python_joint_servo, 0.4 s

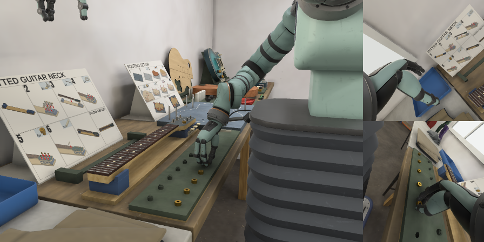R joints 36 38 -79 117 36 -60 51, 279 -12 13, 0 0 -100, 51 86 0, 6, tips 13 29 104, 20 48 106, 5 49 105. L joints 77 75 -53 110 101 -95 82, 501 255 389, 0 0 -100, -100 0 0, 70, tips 12 2 105, 18 -80 105, 3 -81 105. Torso joints 385. Base. Camera 77 774 329, 32 -92 -24, -94 -33 0
right.servo_j([0.635, 0.659, -1.381, 2.041, 0.634, -1.054, 0.893])
right.gripper.move(0.006)
right.move_thumb(0.013, 0.029, 0.104)
right.move_index(0.020, 0.048, 0.106)
right.move_middle(0.005, 0.049, 0.105)
left.servo_j([1.343, 1.312, -0.932, 1.919, 1.768, -1.656, 1.429])
left.gripper.move(0.070)
left.move_thumb(0.012, 0.002, 0.105)
left.move_index(0.018, -0.080, 0.105)
left.move_middle(0.003, -0.081, 0.105)
torso.move(0.385)
base.move(0.000, 0.000, 0.000)

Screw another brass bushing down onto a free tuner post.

right.servo_j([0.647, 0.666, -1.372, 2.071, 0.658, -1.086, 0.907])
right.gripper.move(0.000)
right.move_thumb(0.014, 0.037, 0.102)
right.move_index(0.019, 0.043, 0.104)
right.move_middle(0.005, 0.044, 0.103)
left.move_index(0.017, -0.080, 0.105)
